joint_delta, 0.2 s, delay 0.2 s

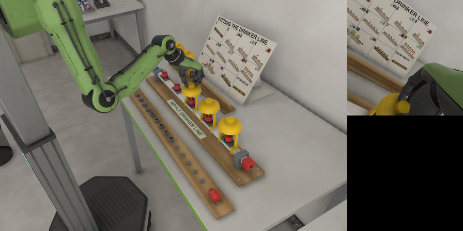R joints -3 15 112 -75 26, 465 -261 179, 0 0 -100, 94 -35 0, 19, tips 15 28 124, 24 62 125, 5 63 125, -10 43 56. Torso joints 896. Base. Camera -183 -948 786, 48 61 -63, 75 -66 -7

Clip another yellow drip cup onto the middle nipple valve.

R499503506493502499t500499500i500501500m500501500r500500500 B500500500
